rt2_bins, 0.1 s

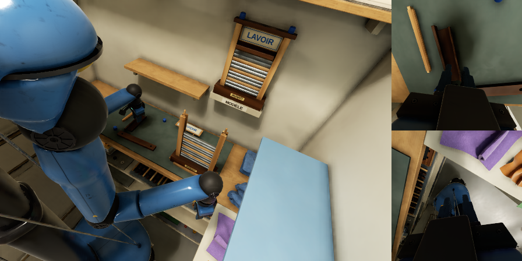R 320 -385 981, 0 0 -100, -58 -82 0, 26. L 471 238 944, 12 17 -98, -5 -98 -18, 24. Base. Camera 39 -481 1696, 59 40 -70, 67 -73 15

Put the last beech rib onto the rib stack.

0 128 128 128 128 128 128 184 133 147 123 131 126 142 189 128 128 128
